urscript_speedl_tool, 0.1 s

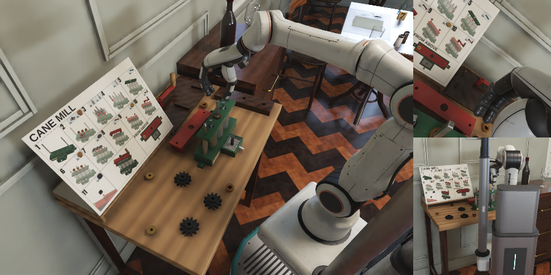R 41 595 783, 0 100 2, -87 -1 49, 40, tips 22 36 176, 34 97 178, 9 97 178, -14 57 93, -30 55 84. Camera 792, 0 73 69, 100 0 0

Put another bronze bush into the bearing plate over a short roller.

speedl(in_tool([-0.098, 0.153, 0.060, -0.01, 0.06, -1.08]), a=5)
rq_move(181)
set_thumb([0.000, 0.000, 0.000])
set_index([0.000, 0.000, 0.000])
set_middle([0.000, 0.000, 0.000])
set_ring([0.000, 0.000, 0.000])
set_little([0.000, 0.000, 0.000])
